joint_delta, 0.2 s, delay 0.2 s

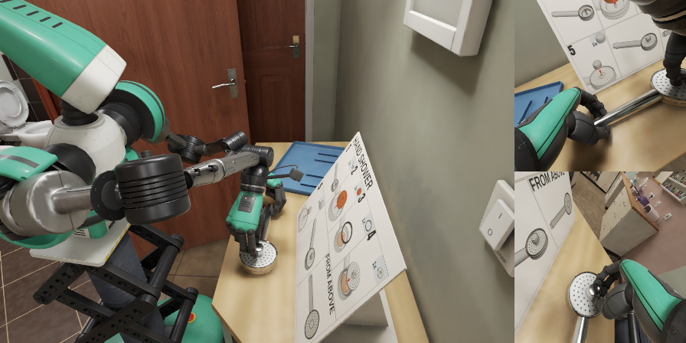R joints 114 11 -114 92 -76 106 -1, 435 -67 47, 0 -1 -100, -24 -97 1, 10, tips 14 33 123, 25 65 125, 6 50 120, -10 43 56, -22 42 51. L joints 21 39 -23 130 36 -77 46, 451 106 19, -3 -34 -94, -100 9 0, 19, tips 16 -30 125, 24 -64 125, 6 -64 125, -10 -43 56, -22 -42 51. Torso joints 229. Base. Camera 558 -614 611, -15 83 -53, 99 13 -8

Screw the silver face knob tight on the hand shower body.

R492499497467540501549490t505527490i496480494m499494498r500500500l500500500 L496501500498500504498485t498484495i498512496m500504498r500500500l501500500 T502 B500500500
